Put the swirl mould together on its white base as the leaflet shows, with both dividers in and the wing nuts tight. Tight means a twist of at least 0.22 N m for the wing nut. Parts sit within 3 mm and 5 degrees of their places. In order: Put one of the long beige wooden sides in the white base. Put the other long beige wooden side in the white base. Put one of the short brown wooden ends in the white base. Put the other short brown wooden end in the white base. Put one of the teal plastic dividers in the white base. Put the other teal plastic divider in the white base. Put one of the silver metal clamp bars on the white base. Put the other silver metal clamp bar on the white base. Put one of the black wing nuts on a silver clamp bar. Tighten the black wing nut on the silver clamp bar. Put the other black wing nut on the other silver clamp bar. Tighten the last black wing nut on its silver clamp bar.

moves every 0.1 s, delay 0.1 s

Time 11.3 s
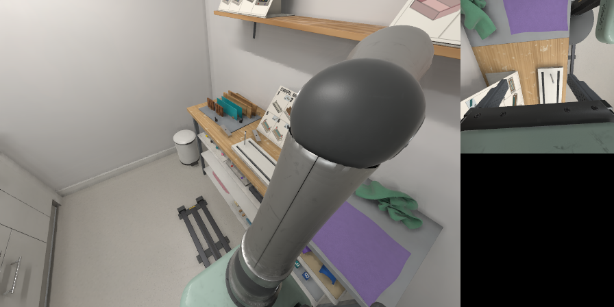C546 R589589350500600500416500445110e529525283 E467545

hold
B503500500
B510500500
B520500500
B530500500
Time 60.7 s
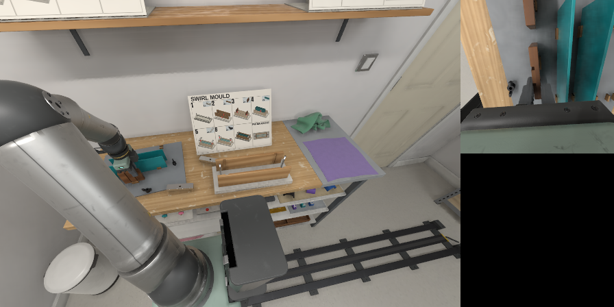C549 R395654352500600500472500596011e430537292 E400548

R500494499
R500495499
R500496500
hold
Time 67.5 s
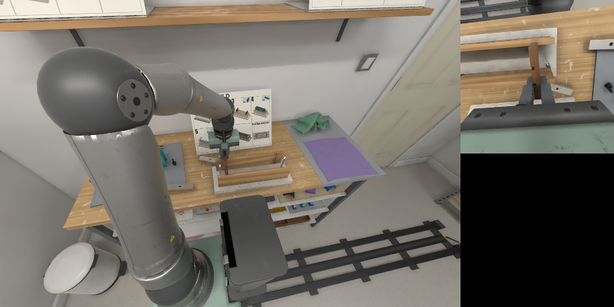C549 R494635360500600501401500483011e465527290 E400548

R499501500
R499502501
R500504501
R500505500
R500506499
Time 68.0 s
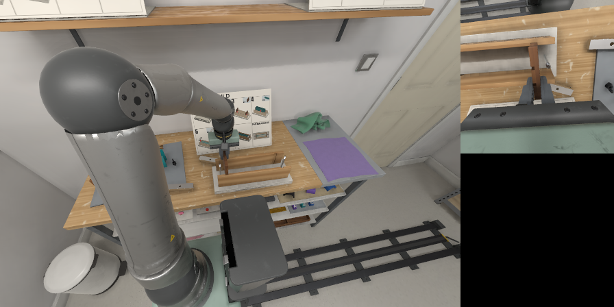C549 R494636360500600500401500483011e465528291 E400548

R500507499
R500507500
R500507500
R500507500
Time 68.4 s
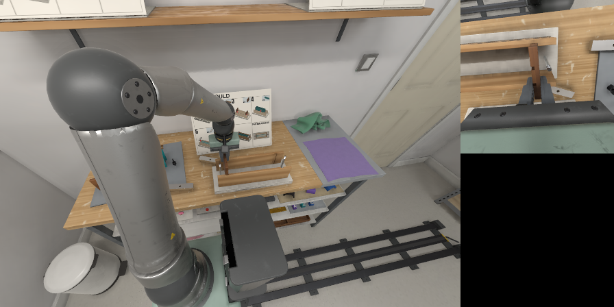C549 R494639360500600500402500483011e465528292 E400548

R500506500
R500504500
R500502500
hold
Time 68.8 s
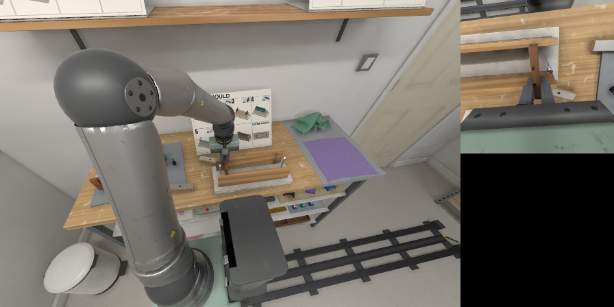C549 R494642360500600500402500483011e465529294 E400548

hold
R500501500
R500502500
R500504501
R500506501
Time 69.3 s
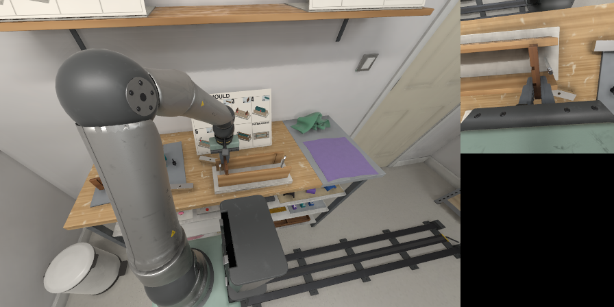C549 R494643360500600500402500483011e465529294 E400548

R500508500
R500509500
R500510500
R500510500
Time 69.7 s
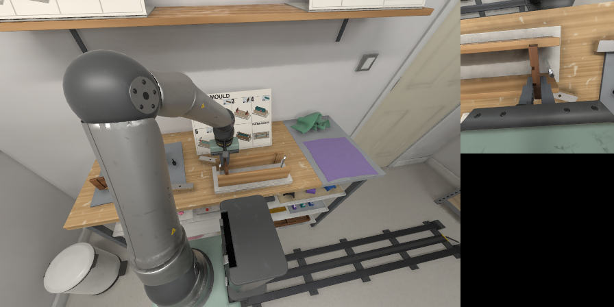C549 R494646360499600500402500483011e464530297 E400548

R500508500
R500507500
R500505500
R500503500
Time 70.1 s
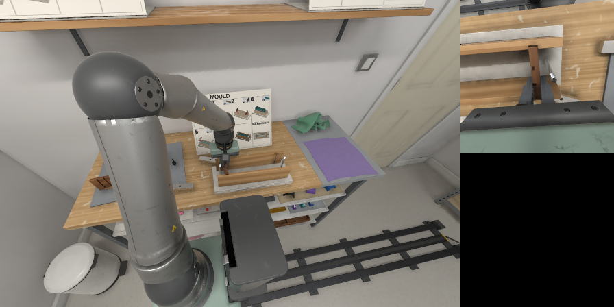C549 R494650360500600500402500483011e464531300 E400548

hold
hold
hold
R500501500
R500502500
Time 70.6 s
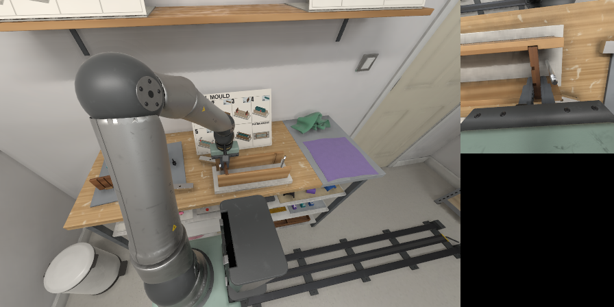C549 R494651360500600500402500483011e464532300 E400548

R500502500
R500502500
R499503500
R499504500
hold
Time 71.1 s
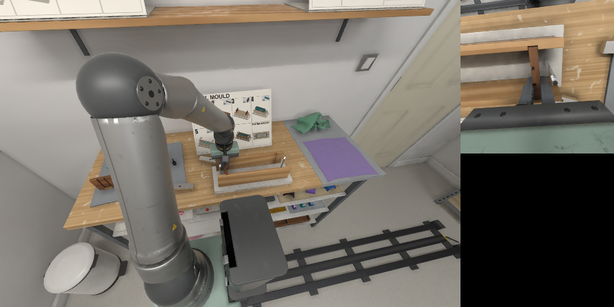C549 R494651361500600500402500483011e464532301 E400548

hold
R500502500
R500500500500500500519
hold
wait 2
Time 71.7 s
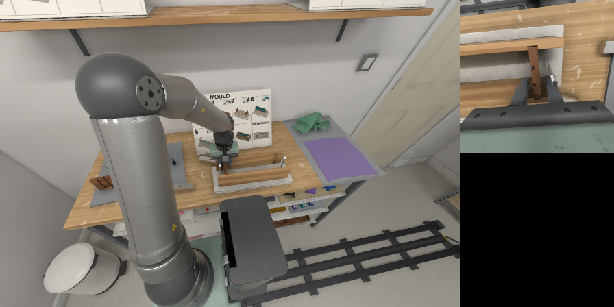C549 R494651360500600500402500483030e464532300 E400548

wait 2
R500496500
R500491500
R500483499
R500475499
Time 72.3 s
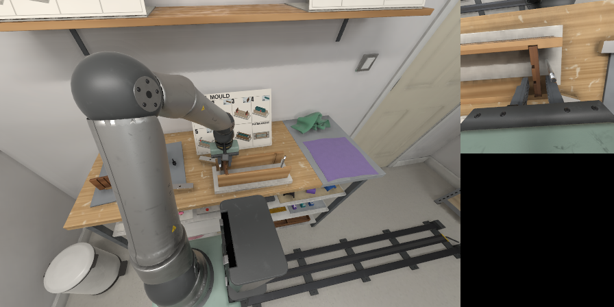C549 R494648360500600500402500483030e464531299 E400548

R501467500
R498461501500499500500
R484464499500495500500
R469471496500490500500
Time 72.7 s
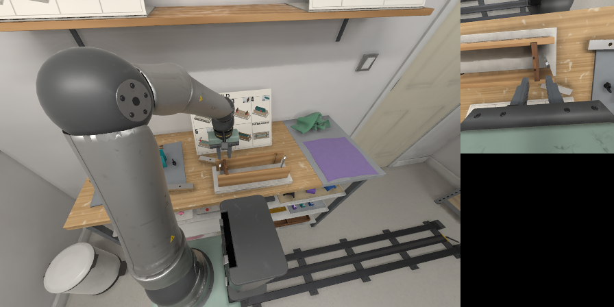C549 R493635360500600501402500482030e465527290 E400548

R459485494499486500500
R454497493499483500500
R452502493500482500500
R452502493500482500500
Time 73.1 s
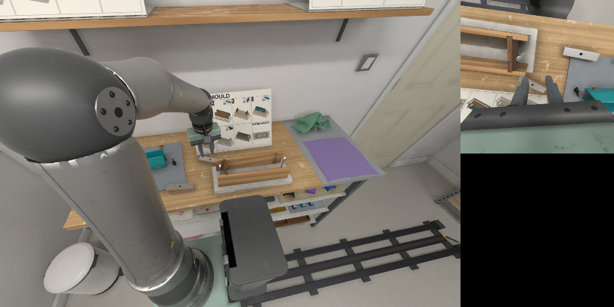C549 R474627357500600500409500459030e465525280 E400548

R452502494500483500500
R452502495500483500500
R451502494500483501500
R450501494500482501500
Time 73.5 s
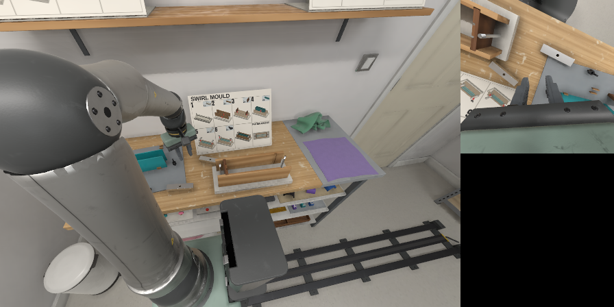C549 R455628355501600500421501439030e462524277 E400548

R451501494500482500500
R451501494500483500500
R451501494500483501500
R451502494500483501500
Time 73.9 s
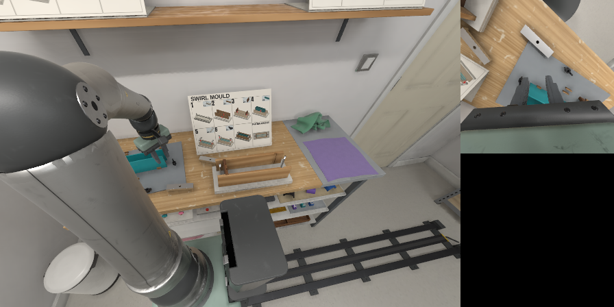C549 R430629352500600500443500418030e458525277 E400548

R451502493500483500500
R451502493500482500500
R451501494500482501500
R451501494500483501500e484506512
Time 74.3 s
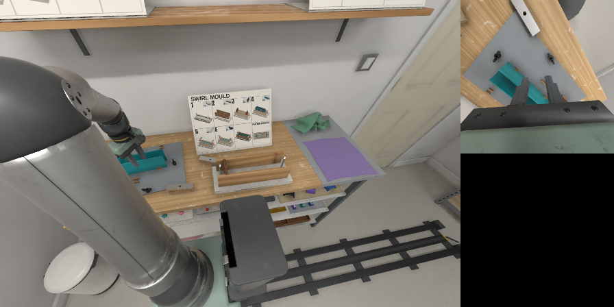C549 R408630348500600500468500405030e451526280 E400548

R451501494500483500500
R452500494500483500500
R450500494500483500500
R452500494500483500500
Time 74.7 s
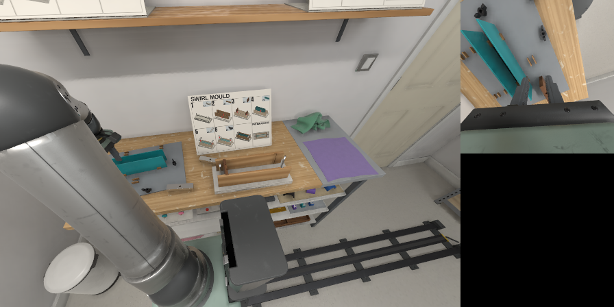C549 R386630345500600500494500400030e442530285 E400548

R451502493500482501500
R451506492500483501500
R458518494500486500500
R469529495500489500500
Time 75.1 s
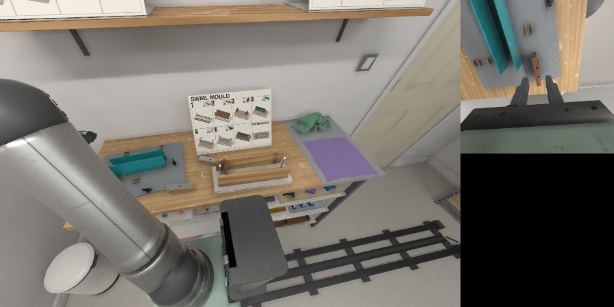C549 R365632342500600500520500402030e431535290 E400548

R484537497500494501500
R496539499
R501535501
R501527501
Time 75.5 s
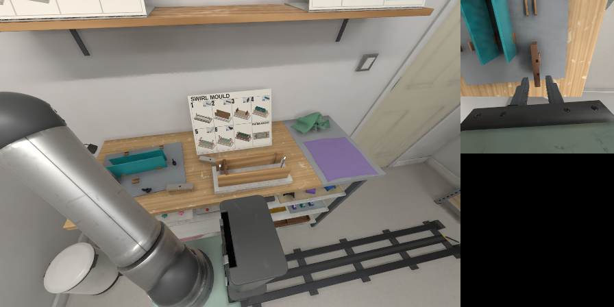C549 R359646341500600500528500404030e422542295 E400548

R501518501
R501511500
R500505500
R500502500
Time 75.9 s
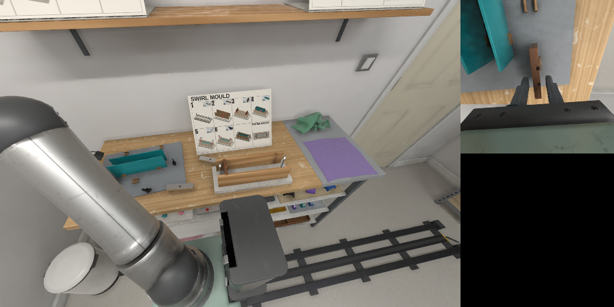C549 R359655341500600500527500404030e419545297 E400548

hold
hold
R500500500500500500470
hold
hold
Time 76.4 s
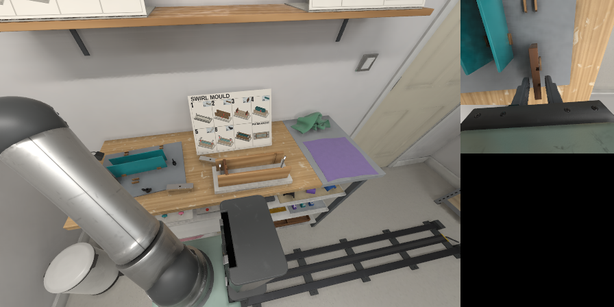C549 R359656341500600500527500404013e419545297 E400548

hold
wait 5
R500499500
R500498500
R500497500
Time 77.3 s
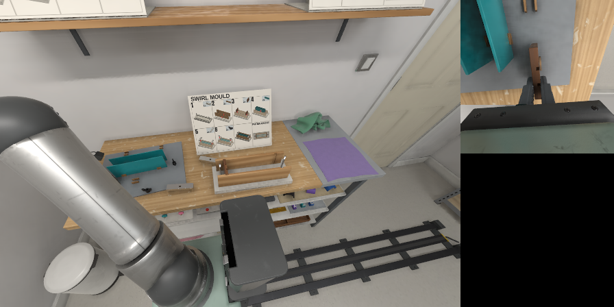C549 R359656341500600500528500404011e419545297 E400548

R500497500
R500495500
R500494500
R500494500
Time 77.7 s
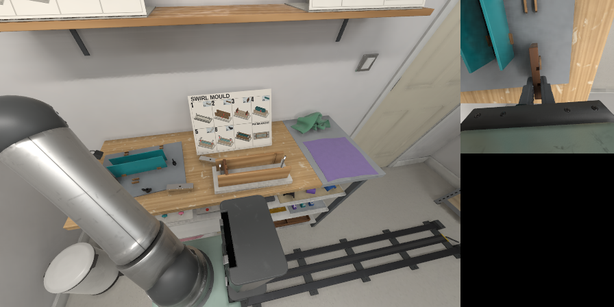C549 R359654341499600500527500404011e420545297 E400548

R500494500
R500495500
R500497500
hold
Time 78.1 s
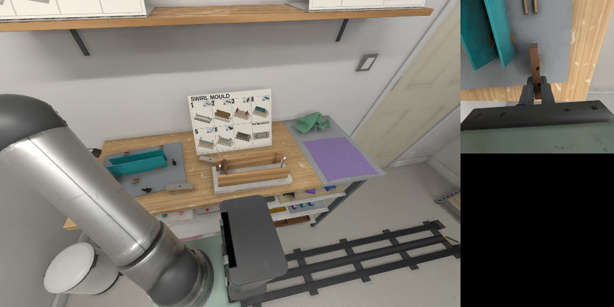C549 R359651341500600500527500404011e420544296 E400548

hold
R500495500
R500488500
R500479500
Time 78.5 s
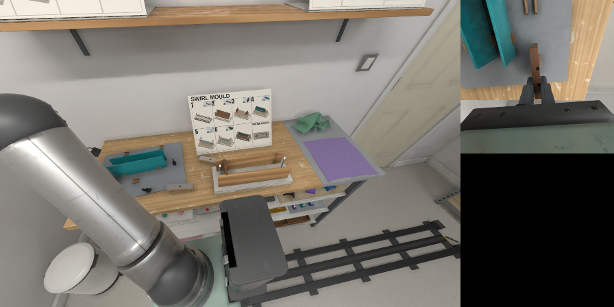C549 R359650341500600500527500404011e421543296 E400548

R500470500
R503461501
R508455502500502500500
R521459503500506500500
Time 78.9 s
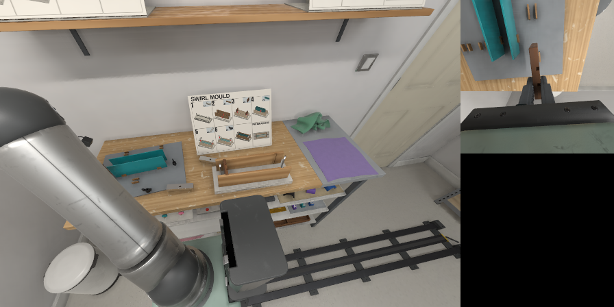C549 R360635341499600500527500404011e425539293 E400548

R534469503500509499500
R544481505500511499500
R549490507500512500500
R552496508499513500500
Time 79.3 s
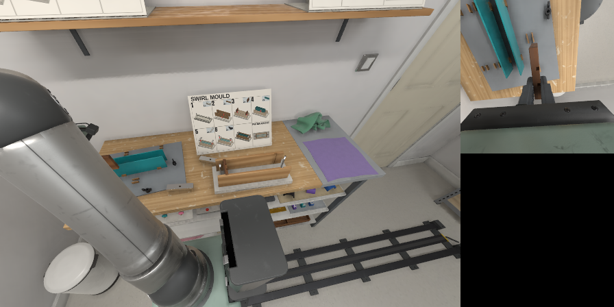C549 R376623344500600501513501401011e436532287 E400548

R553498507499513500500
R552498507500513499500
R551496507500513499500
R552497507500513500500
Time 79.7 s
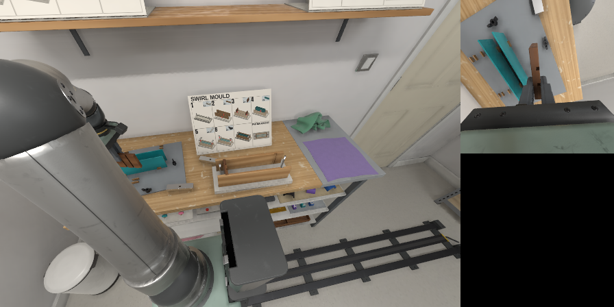C549 R399622347500600500492500400011e448527281 E400548

R553498506500514500500
R551498506500514499500
R550498507500513499500
R551498507500513499500
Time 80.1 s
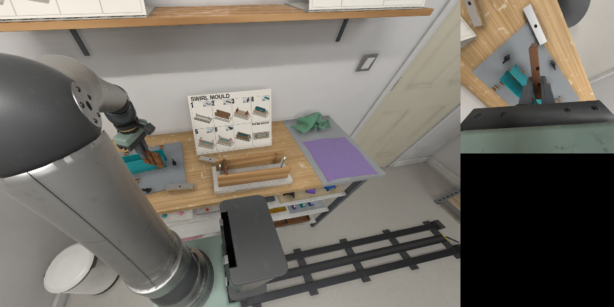C549 R420621350499600500474500403011e457525276 E400548

R551497507500513500500
R551496507500513500500
R551495507500513499500
R551497506500513499500
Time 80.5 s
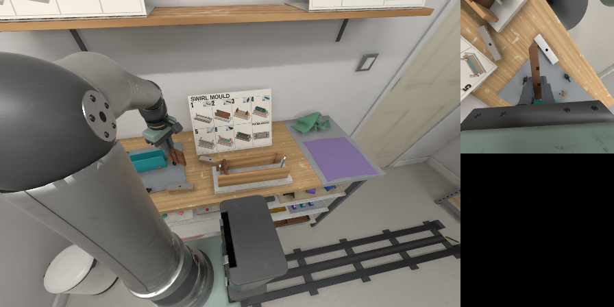C549 R445619354499600500453500412011e463524273 E400548

R551498506500513500500
R552498507500513500500
R552498507500513499500
R551499507500513499500
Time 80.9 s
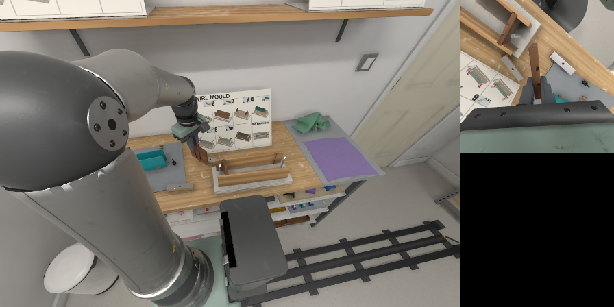C549 R469618357499600500436500423011e466523273 E400548

R551498507500513500500
R550499507500513500500
R550500507500513499500
R551501507500512499500e506505522
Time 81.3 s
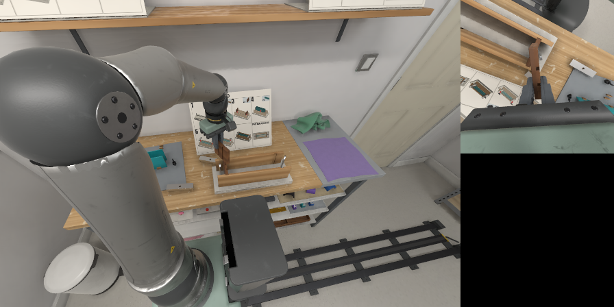C549 R491618360499600500422500438011e467524279 E400548

R552502508500512500500e508507525
R552503508500512500500
R551503508500512500500
R552503508500512499500
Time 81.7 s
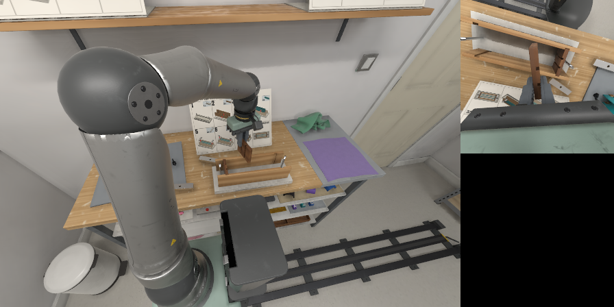C549 R511618363499600500413499452011e469527290 E400548

R553503508500511499500
R553501508500511500500
R552501507501512500500
R549504508501512499500
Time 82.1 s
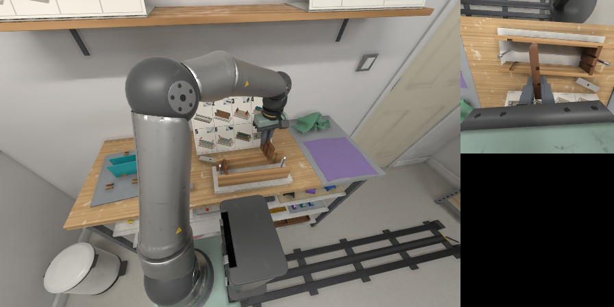C549 R535619367499600500405499468011e476534304 E400548

R542510507500510499500
R526520504500506500500
R510526501
R501522500
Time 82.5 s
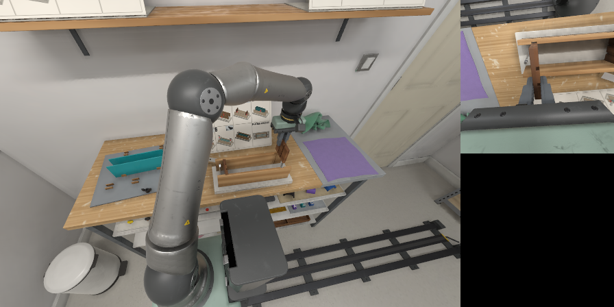C549 R552624370499600500402499482011e485542315 E400548

R500514501
R500506500
hold
hold
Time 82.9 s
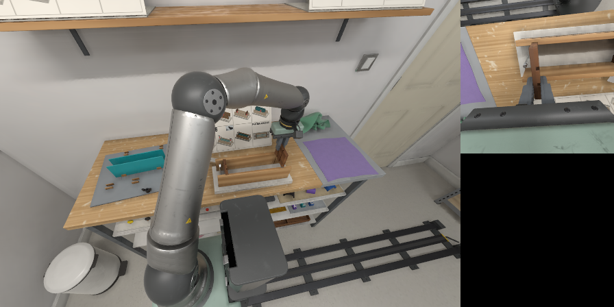C549 R553631370500600501402500482011e486544317 E400548

hold
hold
hold
R500500500
R500501500
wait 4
R500501500
hold
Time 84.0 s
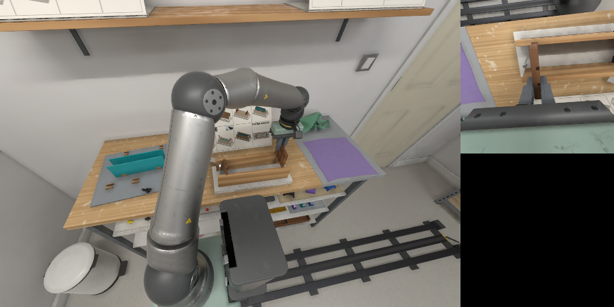C549 R553632370500600500402500482011e486544317 E400548

R500501500
R500502500
hold
R500502500
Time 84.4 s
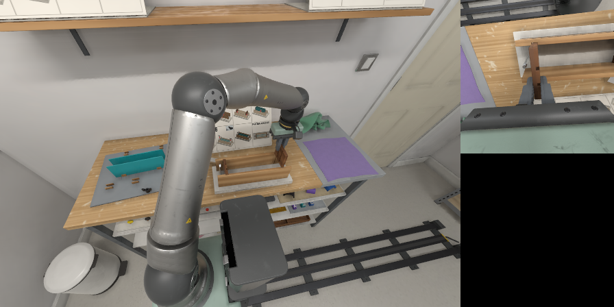C549 R553632370500600500402500482011e486544317 E400548

R500503500
hold
R500501500
hold
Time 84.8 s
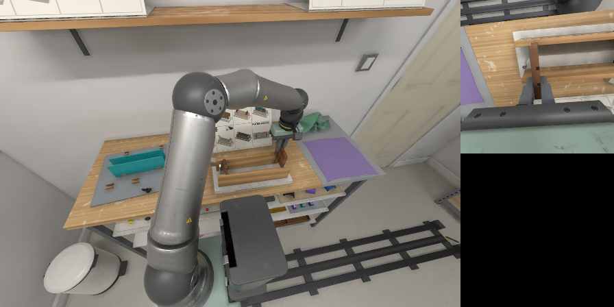C549 R553633370500600501402500482011e486544317 E400548

hold
R500502500
R500503499
R500506499
R500508500
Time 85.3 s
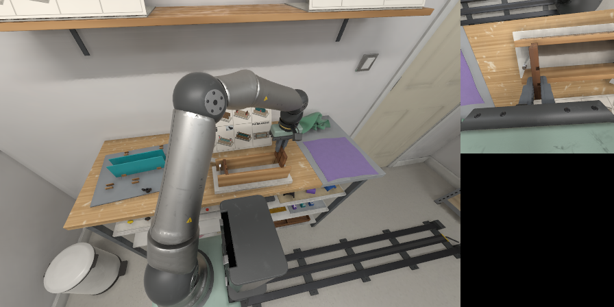C549 R553634370500600501402500482011e486544318 E400548

R500510500
R500510500
R500509500
R500509500
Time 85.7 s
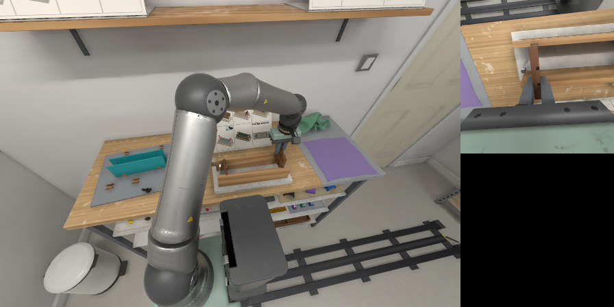C549 R553638370500600500402500482011e487545319 E400548

R500507500
R500504500
R500502500
hold
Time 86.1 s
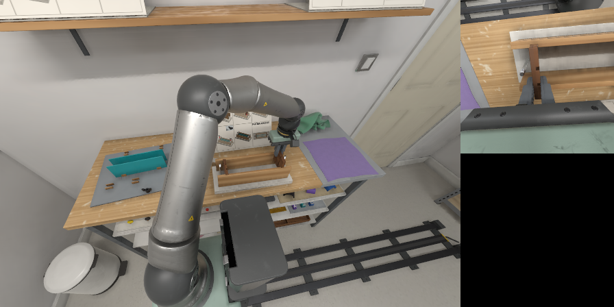C549 R553641370500600501402500482011e487546320 E400548

hold
hold
R500501500
R500503500
R500505500
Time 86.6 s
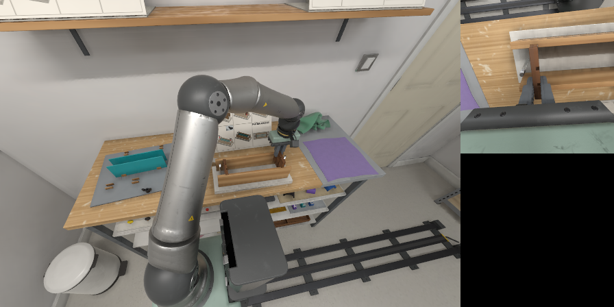C549 R553642370500600501402500482011e487546320 E400548

R500507500
R500509500
R501509500
R501509500
